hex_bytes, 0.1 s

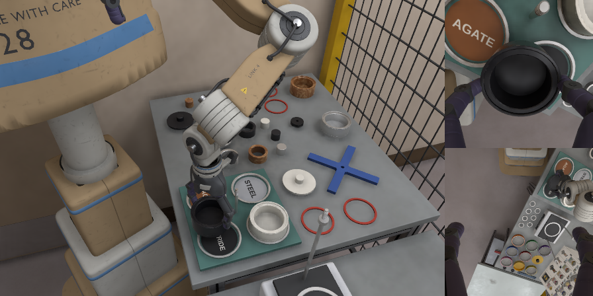R -179 155 342, 0 100 0, 78 0 63, 126, tips 0 -74 146, 0 74 147. L -35 660 481, -1 100 1, 75 1 -66, 83, tips 0 52 146, 0 -47 147. Base. Camera 740, -1 69 72, 100 1 0

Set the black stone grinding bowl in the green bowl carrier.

8008008008008008000008008008008008008007E286B7FF80080080075F800800800800800800800800800
